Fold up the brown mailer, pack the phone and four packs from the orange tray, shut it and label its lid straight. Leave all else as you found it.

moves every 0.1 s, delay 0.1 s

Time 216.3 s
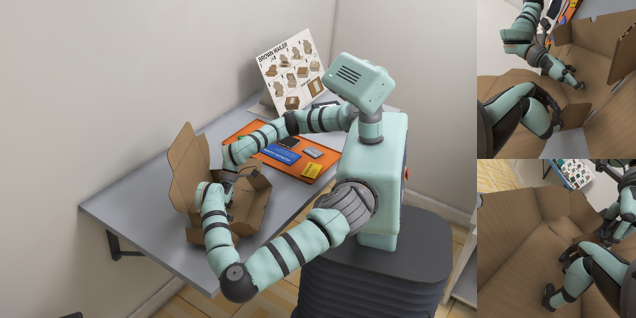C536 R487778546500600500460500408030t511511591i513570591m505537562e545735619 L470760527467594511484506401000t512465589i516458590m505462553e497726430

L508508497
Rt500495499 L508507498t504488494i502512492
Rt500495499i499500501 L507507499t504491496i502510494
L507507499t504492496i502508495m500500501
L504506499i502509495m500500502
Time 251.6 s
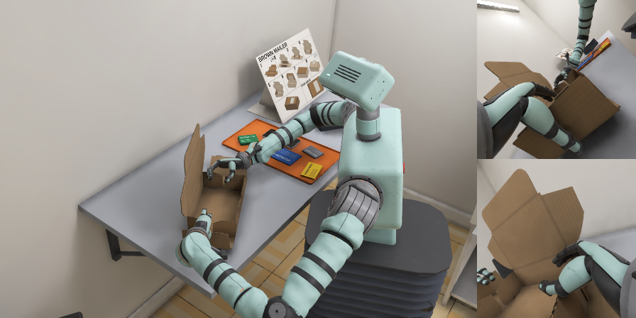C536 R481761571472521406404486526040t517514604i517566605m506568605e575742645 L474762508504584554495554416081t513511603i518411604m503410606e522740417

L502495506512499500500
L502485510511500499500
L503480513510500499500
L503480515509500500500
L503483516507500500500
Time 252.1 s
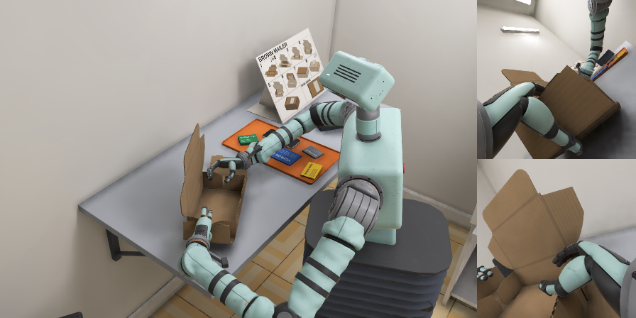C536 R481761571472521406404486526040t517515604i517566605m506568605e575742645 L474759512504570572496572431081t513511603i518411604m503410606e527750422

L503486518504500500500
L503489520t500494502i500506501m500503500
L503493521t500494502i500511501m500508500
L503497519t500498501i500514501m500511500
L502501512499500500500i500506500m500511500
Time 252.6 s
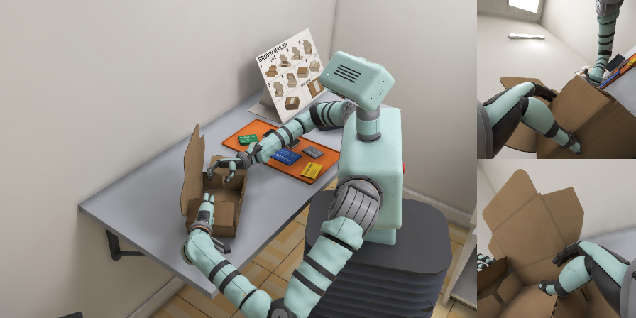C536 R481761571472521406404486526040t517515604i517566605m506568605e575742645 L476753522504565576496576436081t513510603i518417605m503414606e524752426

L501505503496500500500t500501500i500504500m500505500
L500506500492500500500i500503500m500505500e492487493
L500505501488500501500t500493502m500501500
L501504503484500501500t500491502i500503500
L501504504482500501500t500492502i500503500m500501499
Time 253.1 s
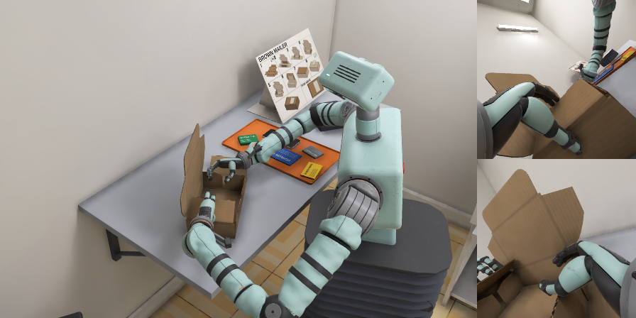C536 R481761571472521406404486526040t517515604i517566605m506568605e575742645 L476755524504573568496568427072t512510603i518426605m503425606e520747425

L500505505482500501500t501492502i500505500m500504500
L501505506482500501500i500505500m500504500
L501506505482500501500t500494501i500505500m500503500
L500507505482500501500m500502500
L500508504482500500500t500496500i500503500m500502500
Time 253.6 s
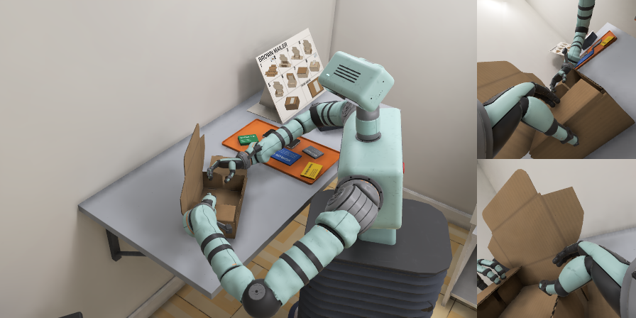C536 R481761571472521406404486526040t517515604i517566605m506568605e575742645 L476759525502592540495540408059t512501606i518431605m503428605e510733425

L500509503482500501500t500495501i500504500m500503500
L500509501485500504500t501497500
L500509500489499507500t500497500
L501508499492499510500
L500507498494500513500t500498500i500502500m500502500
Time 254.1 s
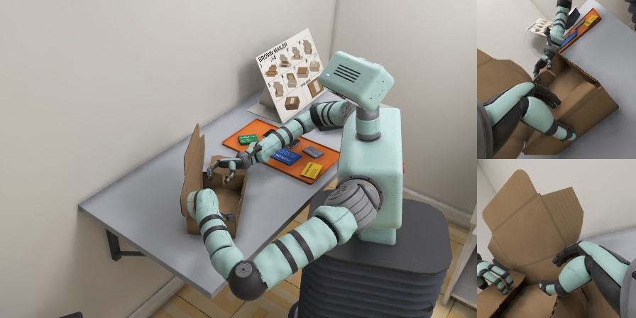C536 R481761571472521406404486526039t517515604i517566605m506568605e575742645 L476765526496599511494511401051t513496606i518435605m503431605e503724431

L499507498496499514500
L498507497497499515500
R500499500500500500500 L500497501501501496500t500499499i500503499
Lt500499499
Lt500499500m500501500
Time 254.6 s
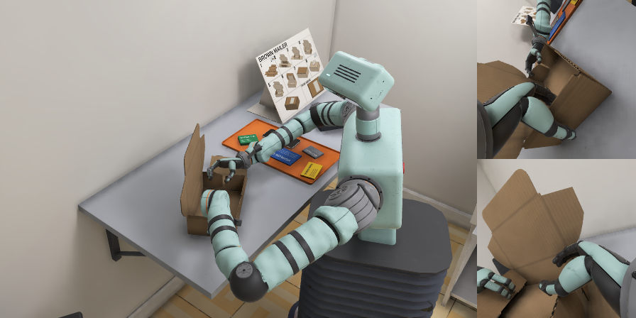C536 R481761571472522406404486525040t516514604i517566605m505568605e575742645 L475768525481598506493505400047t513494606i518435605m503433605e503724430

Lt500497500i500504500m500503500
L502498499
hold
R503502498 L501500499500500502500t500497499i500505499m500503499
R505506497497500499500 L500503498499499508500i500506499
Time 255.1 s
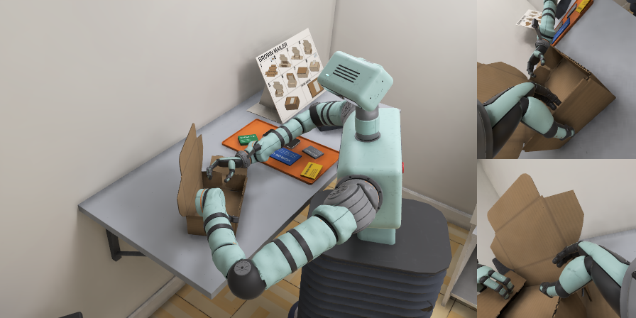C536 R481761571472521406404486525041t514513604i517566605m505568605e575741645 L476767525484599507493506400042t513491605i518437605m504436605e502723430

R507510495496501499500 L499505497499499513500t500497499i499507499m500504499
R507510496 L499506496500499515500t500496499i499508499m500504500
L499505496500499515500t500496500i500507500m500504501
L498505497500499516500t500496500i500506500m500504500
R503508498498500499500 L498505498501500514500t500496500i500507500m500504500
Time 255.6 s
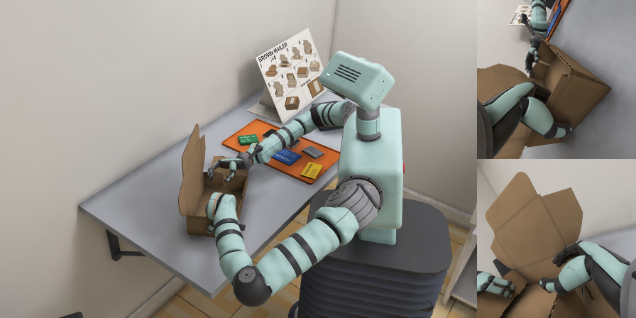C536 R482761571472519406404486526036t519518604i517566605m506568605e575742645 L475769524462592506494504400032t513486604i518442605m504441605e506727428

L499504497501500508500
L499504497
L498505497t500498499i499506498
L498506497t500497499m500502499
L499505497t500497499i500506498
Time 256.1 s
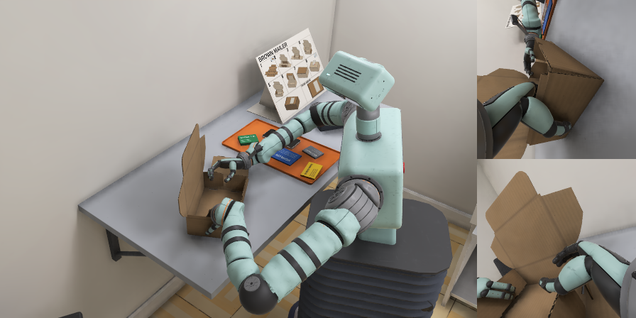C536 R482761571472520406404486525036t519518604i517566605m506568605e575741645 L474771523450587507493505400025t513482604i518445605m504445605e509731426

L499504498t500496500i500506499
L499503498t500493499i500510498m500505499
L499501497t501492499i500511498m500506500
L499499497t501491498i500512497m500507499
Lt501491498i499512497m500507499
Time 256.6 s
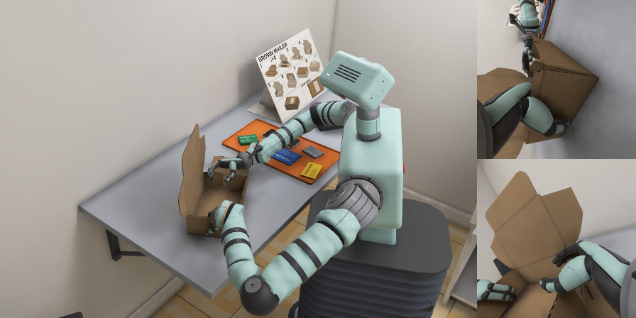C536 R482761571472520406404486525036t519518604i517566605m506568605e575742645 L474772522450586507493504400017t513477603i518448605m503447604e509731425

Lt501490498i499513496m500507498
Lt501489497
Lt501488496i500513495m500507497
Lt501487496i499513495
Lt501487496i499514495m501507497
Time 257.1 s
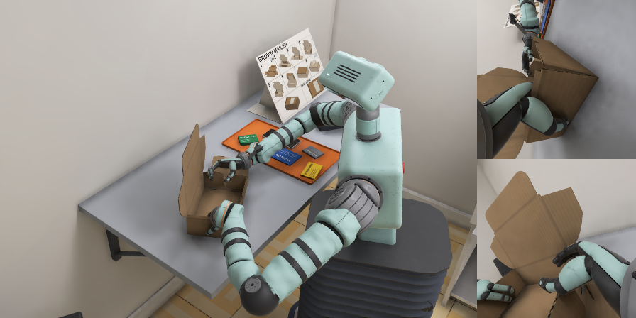C536 R482761571472520406404486525036t519518604i517566605m506568605e575742645 L474772522450587507493504400013t513475603i518451605m503450605e509731425

Lt502486496i499514494
Lt502485495m501507497
L499499498500501500500t502481493i498518493m500511496
L499500498500502500500t502480493i497518493
Lt502480493i498519492m500511496
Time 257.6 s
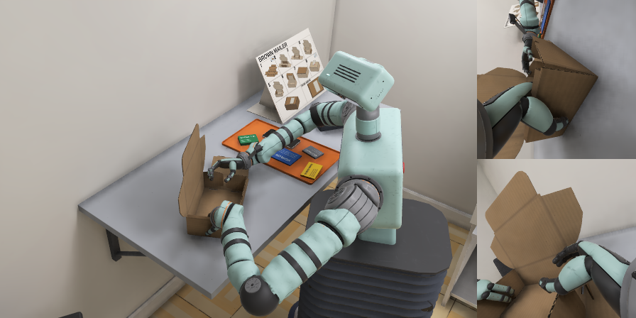C536 R482761571472520406404486525036t519518604i517566605m506568605e575742645 L473772522450586507493504400009t513474603i519453605m504451605e509731425

L500499499500501500500t502480492m501510495
Lt502479491i496518491m501510495
Lt503478491
Lt504477490i499519490
hold
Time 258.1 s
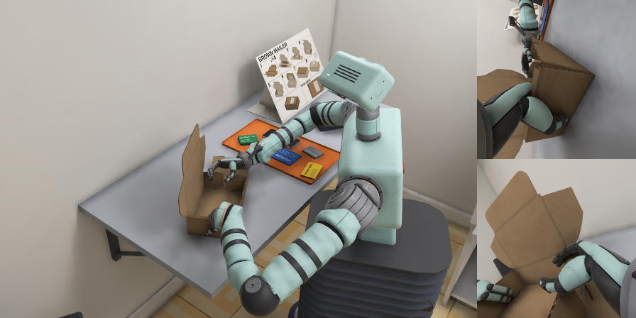C536 R482761571472520406404486525036t519518604i517566605m506568605e575742645 L473773521450586508491504400005t513472603i518456605m504454605e509731424

Lt503476489i498520489m500511494
hold
L500501499t503480492i498518491m500510495
L500505498t502486495i499514493m499508496
L500507499t502491497i499511495m499506497
L499510499t502494498i499509496m499505497
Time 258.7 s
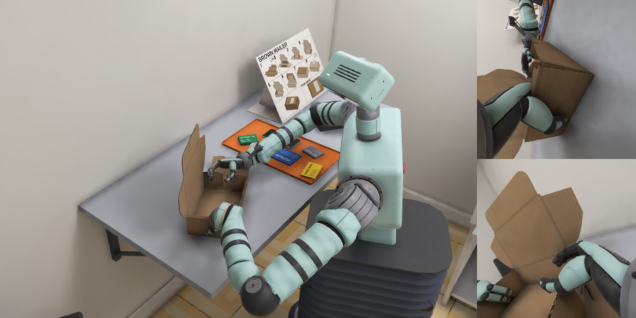C536 R482761571472520406404486525036t519518604i517566605m506568605e575742645 L473773521450586508491504400004t513471603i518456605m504454605e510731424

L499511499t503495499i499507497m500504498
L499511499t501495499i501506498m500503499
L499512499t501495499i500505498
L499513498t502495499i500504499m501501500
L499513498t502496499
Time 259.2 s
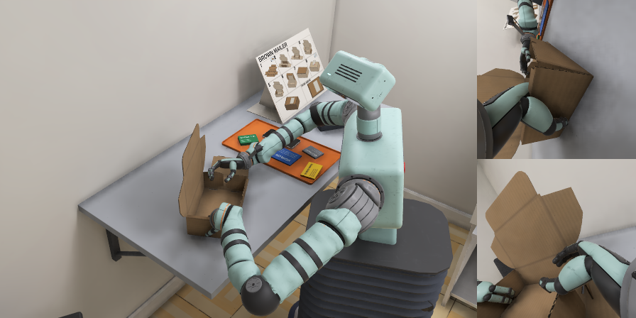C536 R482761571472520406404487525036t519518604i517566605m506568605e575741645 L474774522451587508491504400006t511475603i518457605m503455604e509731425

L499512499i500503499
L498513499
hold
Lt502496500
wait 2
Lt502494499i500503499m500502500
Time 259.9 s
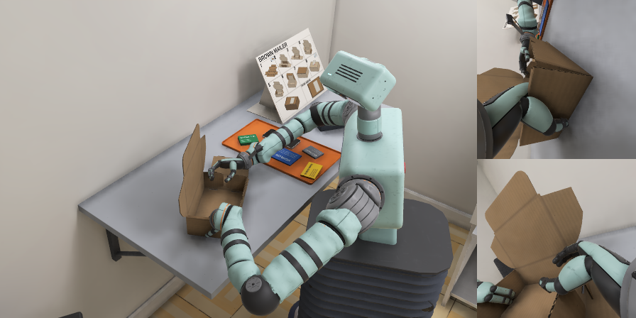C536 R482761571472520406404487525036t519518604i517566605m506568605e575741645 L474775522452587508491504400007t511476604i517458604m504456604e509732425

Lt502493499i500504499
R503499496498502499500 L498510498t502487497i500507498m500504499
R506488493t494498500i500495500m497496500 L499506498t503482494i499510495m500505497
R510479497501500500500t496505499i500492500m498494500 L499504498499500502500i499510495
R511474503505498499500t499513498i500489499m500493499e514509495 L499502498497500503500t503481494i499512495m500506498
R511477504509495497500t501518496i500488498m500493499 L499501499m500507497
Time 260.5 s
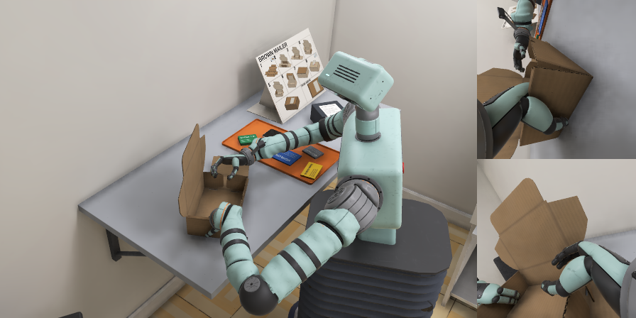C536 R485755570473523407404488525030t513519604i517560605m503563605e583754639 L474775522452587506491502400005t512475604i516458605m504457604e509731425

R511481505513493496500t500495501i500504501m500500501
R510483507514491495500m500502501
R509485507514491494500
R508486508514491494500
R506488509515491495500
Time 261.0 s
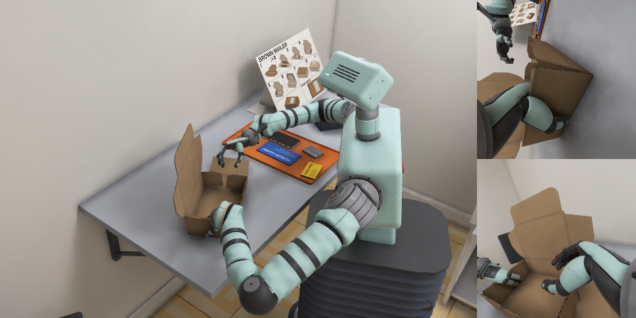C536 R490747574489547412401493509032t513517604i517562606m504562605e581739649 L473774522450586506491502400004t514475604i521460605m503457605e509731426

R503490510514491498500
R501492511512492502500 Lt500481493i495512494
R500495511511492507500
R498497510509493512500
R497498510508493514500
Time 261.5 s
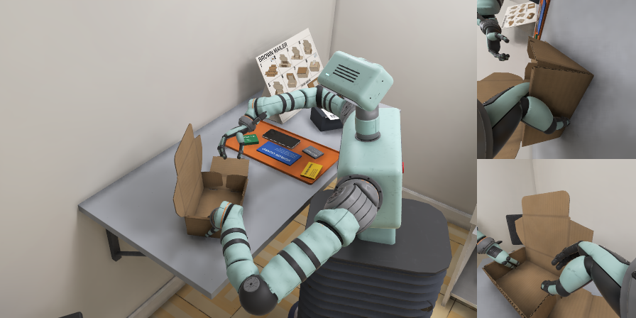C536 R492743581499567425401488491033t513516604i517562606m504562605e578726653 L473774522450586506491502400004t514475604i520460605m503458605e509731425

R497499511507493514500
R496501511507493514500 Li496513494
R495502512508494515500
R495502512508494515500
R495503513507493514500
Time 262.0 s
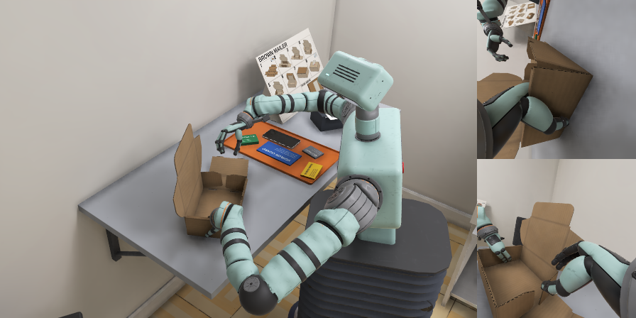C536 R489744588488575435410464475033t513516604i517562606m504562605e580731652 L474774522450587506491501400004t513475604i517459605m503458605e509731425

R495504513507493514500 Lt501481494i500512495
R496505513508494515500
R498505512508494515500
R499506512508493514500
R500509514508490511500
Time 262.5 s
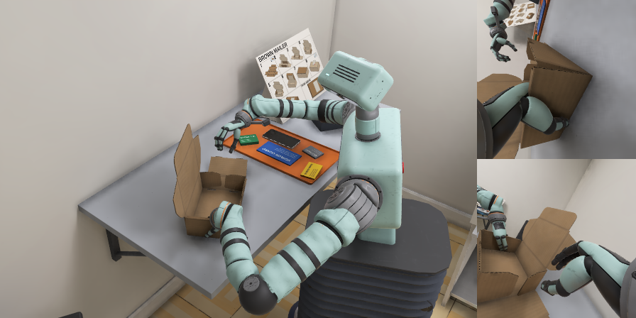C536 R486747596474579444427446458033t513516604i517562606m504562605e582740648 L474774522451587505491501400005t512476604i515460605m503458605e509731426

R501511516507487507500
R503512516507486504500
R504513517508485503500
R507516517508484502500
R509517516508484502500 Lt500481493i502511495
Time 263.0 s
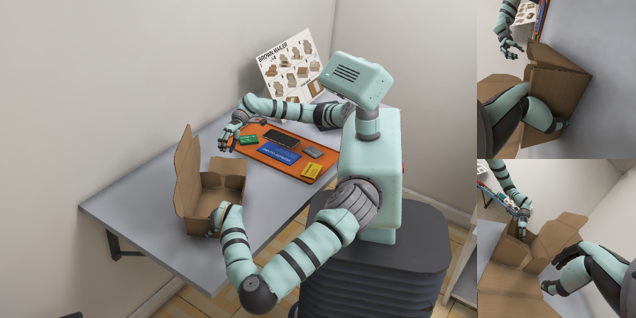C536 R488755605479583449448446434033t513516604i517562606m504562605e579743646 L474774522451587505491501400005t512476604i515460605m503458604e509731426

R510517516508484502500
R510517516509485502500
R509518510508486502500
R507519503507487501500
R503518492505492501500
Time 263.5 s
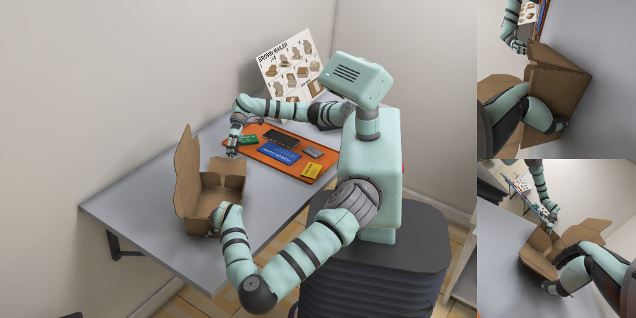C536 R493767613489590458474456414033t513516604i517562606m504562605e573741645 L474774522451587505491501400004t511476604i515460604m503459604e509731426

R499515481
R498504477
R498493478
R500487482501500499500
R503485485503500499500
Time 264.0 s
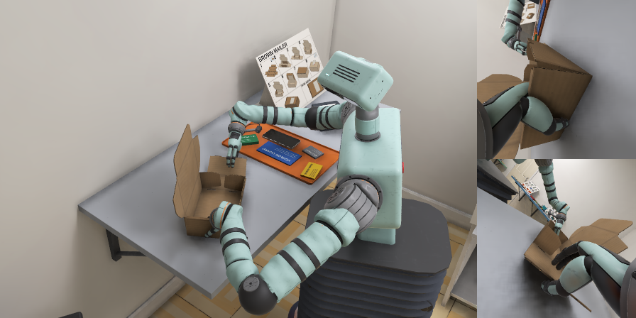C536 R493769603490591459476458412033t513516604i517562606m504562605e572744643 L474774522451587505491501400004t511476604i515460604m503459604e509731426

R506484482506500498500
R507484476509500498500
R504489472511500497500t500501500 Lt499480494i502510496
R499495470512500497500
R496501473511500497500t500503500
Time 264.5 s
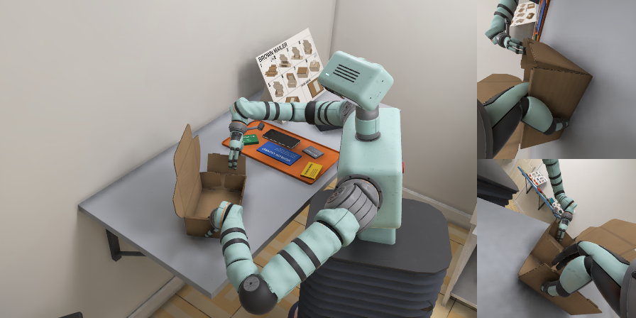C536 R495762592494597475475474407036t512514605i517562606m504562605e570739645 L474774522451587505491501400004t511476604i514460604m503459604e509731426

R496506477510500498500
R498508482507500498500t501505500
R499507488505500499500
R500504493t501506499
Rt501507499
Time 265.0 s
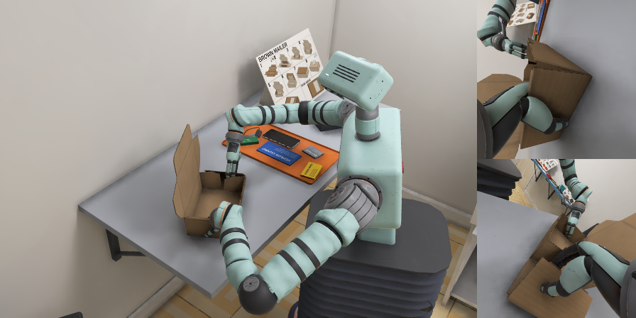C536 R493766583498599490474489404036t512514605i517562606m504562605e562737642 L473774522451587505491501400004t511476604i515460605m503458604e509731426

R500499499500500500500
R500499499
hold
Rt501504500
hold
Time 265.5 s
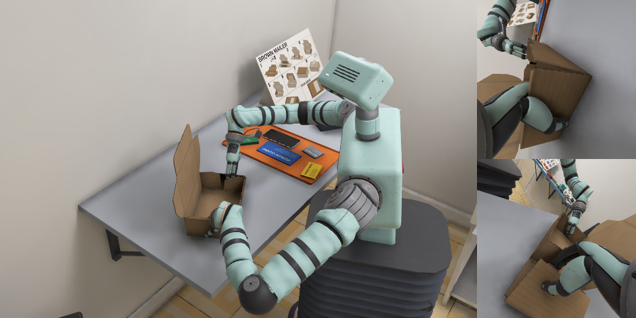C536 R493766582498599490474490404033t512517604i517562606m504562605e561738642 L473774522451587505491501400004t511476604i515460605m503458604e509731426

hold
R497493511496500501500
R491486526490500502500
R485489521t501502499
R482497503500500500500
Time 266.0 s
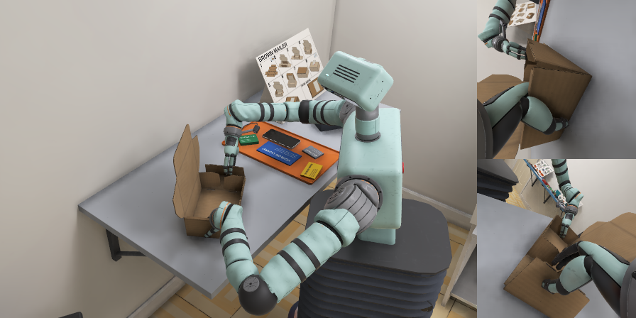C536 R490763589496598481474481405030t513519605i517562606m504562605e563737643 L473774521451587505491501400004t511476604i515460605m503459604e509731426

R485504488505500499500t500500499
R492509482508500499500t499499500
R497508486506500499500
R500504493
R502496504497500501500t499500500 Lt499480493i502511495m501504498
